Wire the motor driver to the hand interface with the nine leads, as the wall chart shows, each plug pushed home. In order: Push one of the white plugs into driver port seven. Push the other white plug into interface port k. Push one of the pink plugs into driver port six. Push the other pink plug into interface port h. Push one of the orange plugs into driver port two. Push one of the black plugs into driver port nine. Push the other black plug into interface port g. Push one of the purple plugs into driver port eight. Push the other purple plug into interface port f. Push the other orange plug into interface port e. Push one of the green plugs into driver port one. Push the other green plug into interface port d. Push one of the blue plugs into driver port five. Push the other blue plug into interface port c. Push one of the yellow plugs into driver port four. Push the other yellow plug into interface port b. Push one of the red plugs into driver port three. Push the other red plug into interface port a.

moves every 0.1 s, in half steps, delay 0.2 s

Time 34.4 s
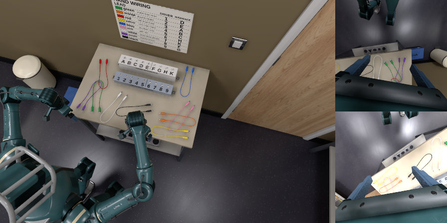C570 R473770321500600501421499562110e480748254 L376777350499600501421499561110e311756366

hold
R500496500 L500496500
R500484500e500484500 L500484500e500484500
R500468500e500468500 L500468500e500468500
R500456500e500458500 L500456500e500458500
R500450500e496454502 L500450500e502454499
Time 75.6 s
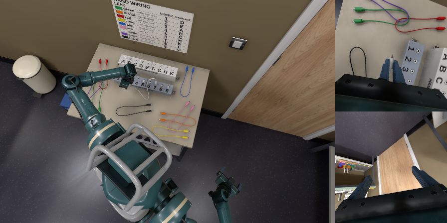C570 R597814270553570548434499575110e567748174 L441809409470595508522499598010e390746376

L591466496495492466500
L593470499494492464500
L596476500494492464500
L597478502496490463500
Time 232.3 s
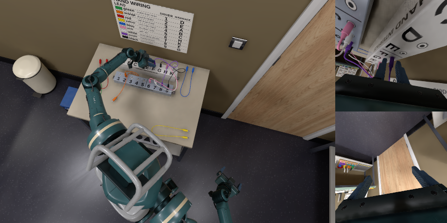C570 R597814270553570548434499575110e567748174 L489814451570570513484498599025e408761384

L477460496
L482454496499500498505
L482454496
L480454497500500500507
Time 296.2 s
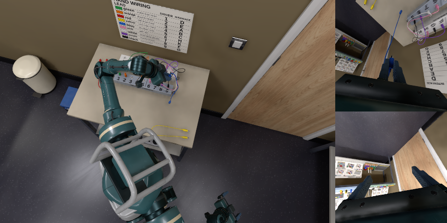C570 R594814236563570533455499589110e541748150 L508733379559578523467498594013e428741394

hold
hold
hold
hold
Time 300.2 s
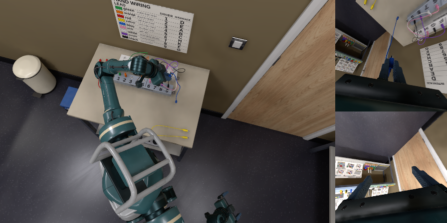C570 R594814236563570533455499589110e541748150 L508733379559578523467498594013e428741394

hold
hold
hold
hold
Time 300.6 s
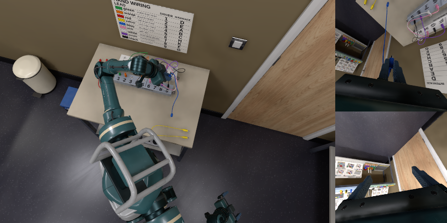C570 R594814236563570533455499589110e541748150 L508733379559578523467498594013e428741394

hold
hold
hold
hold
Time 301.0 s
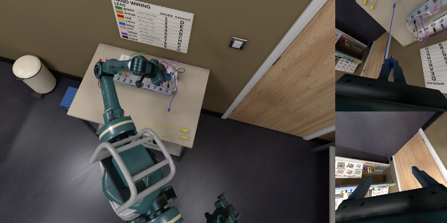C570 R594814236563570533455499589110e541748150 L508733379559578523467498594013e428741394

hold
L470502499498504501500
L438502495499508503500
L425502496499508503500
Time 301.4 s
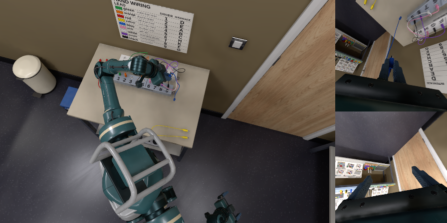C570 R594814236563570533455499589110e541748150 L508733379559578523467498594013e428741394

L427506497497508504500
L429508500497508504500
L428508501499506503500
L427512504499502503500
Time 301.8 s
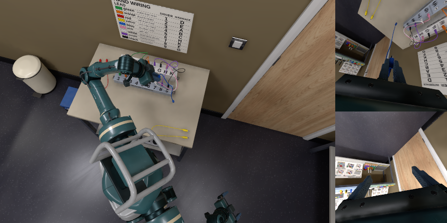C570 R594814236563570533455499589110e541748150 L494734378558579518472498596013e409741385

L429516507497502504500
L431522508497500504500
L434528509500500504500
L437534510500500504500
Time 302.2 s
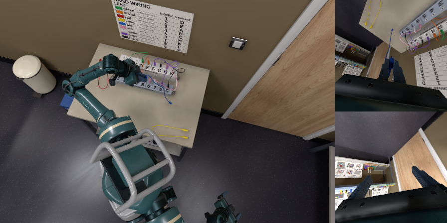C570 R594814236563570533455498589110e541748150 L478736379557580516475498597013e391743371

L442540511
L457550517498498501500
L471558523500496500500e481538453
L486560533503492496500
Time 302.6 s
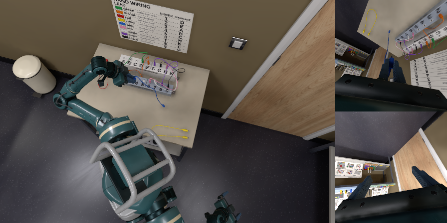C570 R594814236563570533455499589110e541748150 L464744381556582516475498597013e381750356

L496558543503488494500
L503556546503486494500
L505556547503486494500
L510554547503486494500
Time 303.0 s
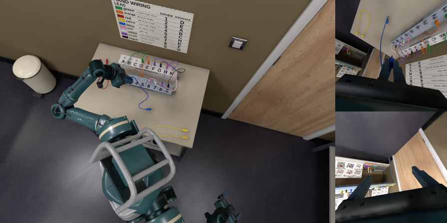C570 R594814236563570533455499589110e541747150 L460757388557580519470499595013e378757347

L513554548502486495500e501516497
L515552549502486495500
L516550550503484494500
L516550550504482495500
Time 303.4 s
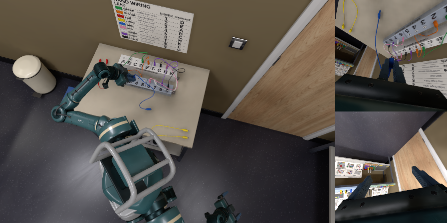C570 R594814236563570533455499589110e541748150 L462769399559577526461499592013e377761344

L517552548504482495500e507506512
L515552549504484495500
L515550551503484494500
L515550551503482494500
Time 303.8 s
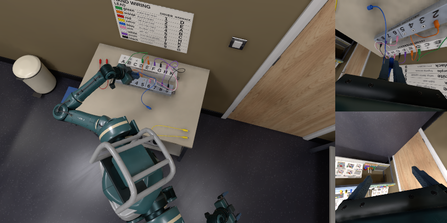C570 R594814236563570533455499589110e541748150 L466781409558574535450498586013e378762346

L514552547503480496500e513510523
L512558539504480498500
L511562533502480499500
L506566524500480500500e512516514
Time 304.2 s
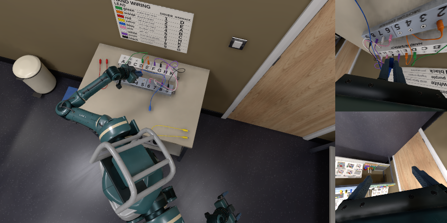C570 R594814236563570533455499589110e541748150 L469793420555571544439499579013e380764350

L501568515500484500500
L502570508500490500500
L501568502e507522501
L500550500
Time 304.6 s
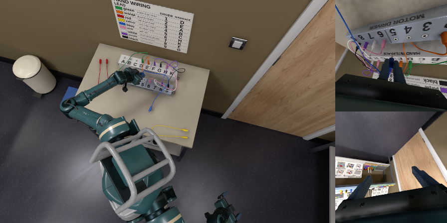C570 R594814236563570533455499589110e541748150 L471808426549570552429499570013e383767353

L499530498
L499512498
L500504500
hold
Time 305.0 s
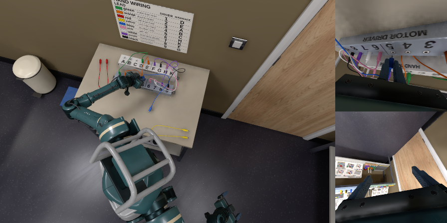C570 R594814236563570533455499589110e541748150 L471819426548570552427499569013e384770353

hold
hold
hold
hold
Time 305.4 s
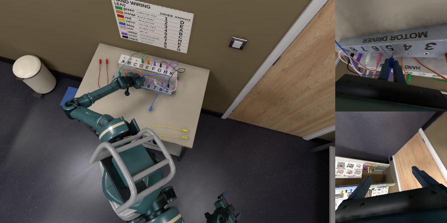C570 R594814236563570533455499589110e541748150 L471820426548570552427499569013e384771353

hold
hold
hold
hold
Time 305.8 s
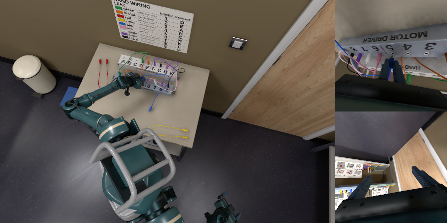C570 R594814236563570533455499589110e541748150 L471819426548570552427499569013e384771353

hold
L498504501
L498508501
L498508501
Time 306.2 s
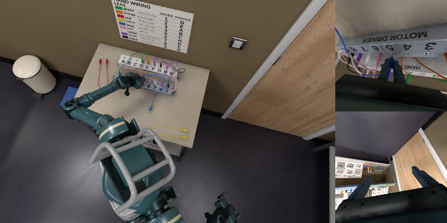C570 R594814236563570533455499589110e541748150 L471819426548570552427499569013e384770353

L500506500
L500506500
L500506500
L501508502
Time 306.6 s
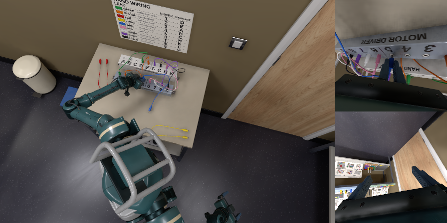C570 R594814236563570533455499589110e541748150 L471821426548570552427499569013e384771353

L501510502
L501508502500500500500
hold
hold
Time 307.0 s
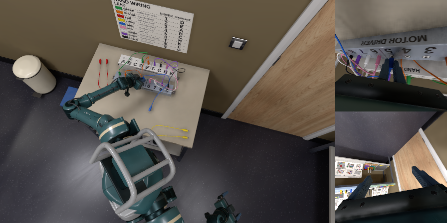C570 R594814236563570533455498589110e541748150 L471822426548570553427498569013e384771353

L501510502
L501512502
L501514502
L500518500
L500520500
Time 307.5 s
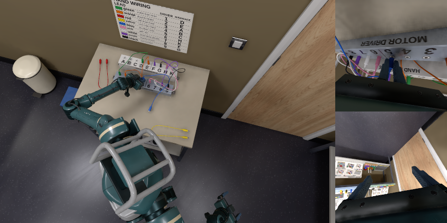C570 R594814235563570533455498589110e541748150 L471822426548570553427498569013e384771353

L501522502
L501518502
L501520502
hold
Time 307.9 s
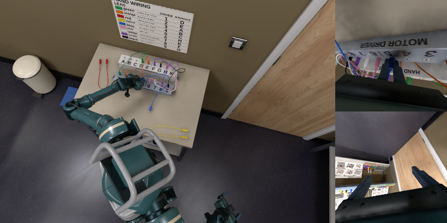C570 R594814235563570533455498589110e541748150 L471823426549569553427498569013e384772353

hold
L500514500e503504501
L500506500
L500502500
L500500500
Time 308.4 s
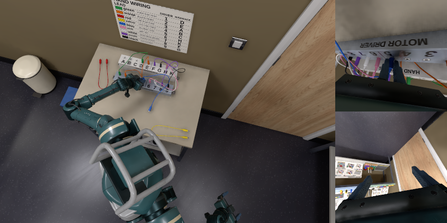C570 R594814235563570533455498589110e541748150 L471823426549569554427498569013e384772352

hold
L500498500
hold
hold
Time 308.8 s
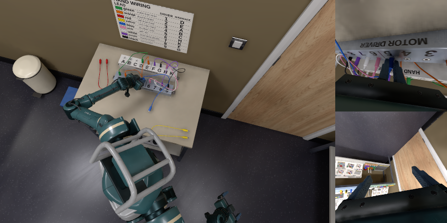C570 R594814236563570533455499589110e541748150 L471823426548570552427499569013e384772353

L500498500500500500514
L500498500500500500511
hold
L500502500
L495496496
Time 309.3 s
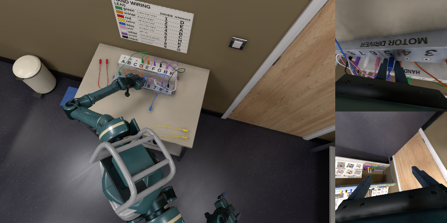C570 R594814236563570533455499589110e541748150 L471823426548570552427499569024e385771353

L486482487e485474490
L483470482500500500503
L487462484
L489460488500500500504
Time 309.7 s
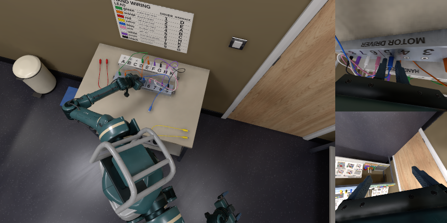C570 R594814236563570533455499589110e541747150 L469821425548570552427498569024e383769352

L489458488
L489456488500500500503
L489458488
L491468491
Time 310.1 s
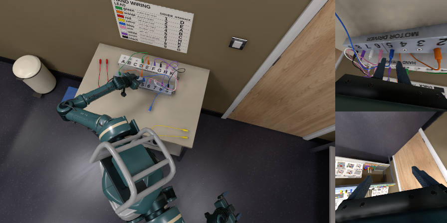C570 R594814236563570533455499589110e541747151 L466812422548570552427499569029e380764349

hold
L500496500
hold
L500500500
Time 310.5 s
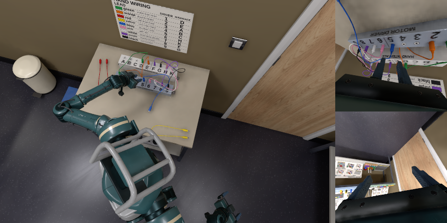C570 R594814236563570533455499589110e541747151 L464806420548570552427499569032e378761346

L499500489494498506500
L495500471484496516500
L496500459478494521500
L498500455474492523500e512480534
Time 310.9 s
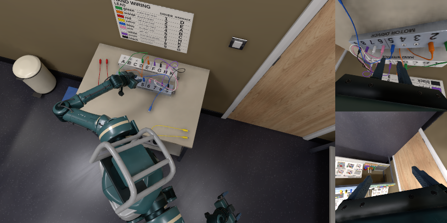C570 R594814236563570533455499589110e541747151 L464806418545574550427499568032e378760347

L501500456474492523500
L502500458473492522500
L504500461471490523500
L507500462471490523500
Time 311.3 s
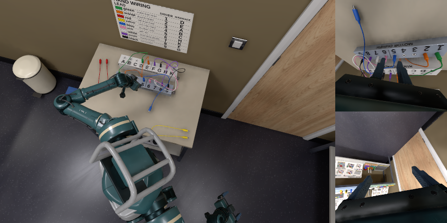C570 R594814236563570533455499589110e541747151 L464805408529589537423498564032e380755353

L510502465472490520504e536490553
L512504468472490520500
L510502476479494516500
L505500488489498508497
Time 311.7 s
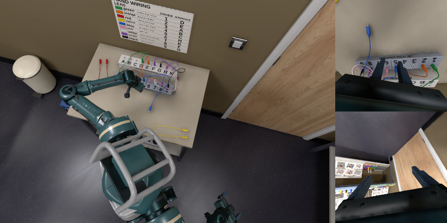C570 R594814236563570533455499589110e541747151 L465806400511598518419499558036e387751365

L501500497
hold
hold
hold
hold
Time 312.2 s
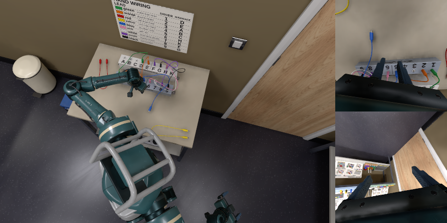C570 R594814236563570533455499589110e541747150 L466806398505599510418498557033e391750371

L516504484488494507500
L533510468476490515500
L538516465471490518500
L535518465469490519500
L529520466468490517500
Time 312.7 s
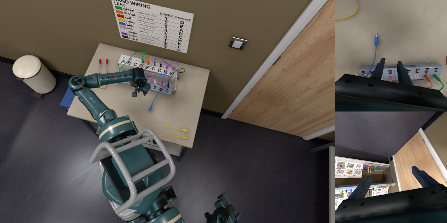C570 R594814236563570533455499589110e541747150 L471807393498600499415499553033e397748376

L528524468468490517500
L525528470470492516500
L521532472469492515500
L518538474467492514500
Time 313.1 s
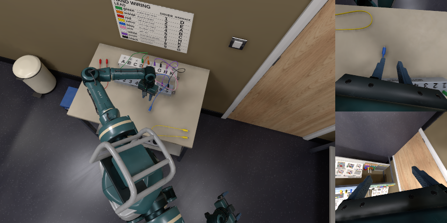C570 R594814236563570533455499589110e541747150 L478812386485596475412499547033e411746387

L517538477470492512500
L510524485483496507500
L503508494495498503500
hold
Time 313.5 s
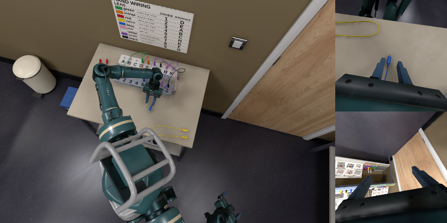C570 R594814236563570533455499589110e541747150 L482820381478585453409500542033e423746392

hold
L496520497500502500503
L496542493500502500495
L498550492
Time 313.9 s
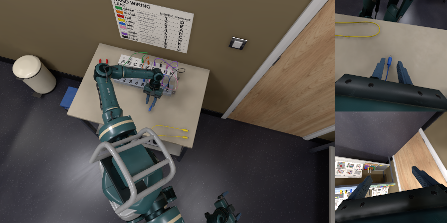C570 R594814236563570533455499589110e541747150 L482821380478585452409499541035e425746393

L496548493
L497536495
L499524498
L500514500
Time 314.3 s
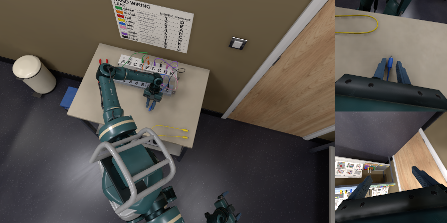C570 R594814236563570533455499589110e541747150 L481831378477585452409499542028e428748394

L500508500
hold
hold
L500500500500500500472
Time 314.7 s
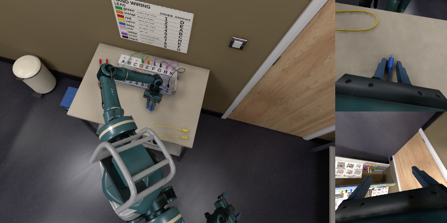C570 R594814236563570533455499589110e541747150 L481834378477585452409499542028e429749394

hold
hold
hold
hold
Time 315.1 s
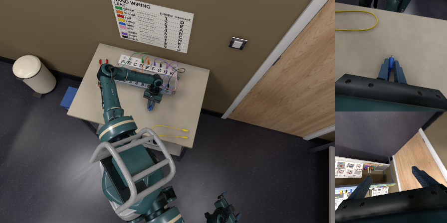C570 R594814236563570533455499589110e541747150 L481834378477585452409499542013e429749394

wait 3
L502462504507504496500
L502424508516506491500
L505410513521508488500
L506416519524512489500
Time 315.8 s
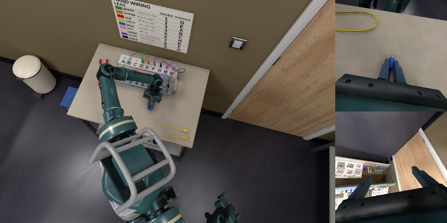C570 R594814236563570533455499589110e541747150 L481831379478586454410499543013e427748393

L506424527525514488500
L506432531526514486500
L506440536527516483500
L507446537529516482500e472508486
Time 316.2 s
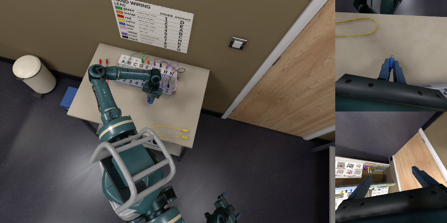C570 R594814236563570533455499589110e541747150 L482812383483595472414499550013e418745390

L507452537527516483500
L506456540524516482500
L506462545525518479500
L505466547525518479500
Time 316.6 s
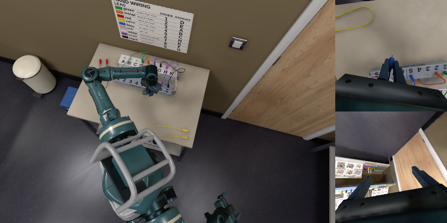C570 R594814236563570533455499589110e541748150 L483800391494600495420499560013e411746387

Re500498500 L505470550522518479500e471514480
L501474552521520479500
L497478557520520478500
L493480561520520478500
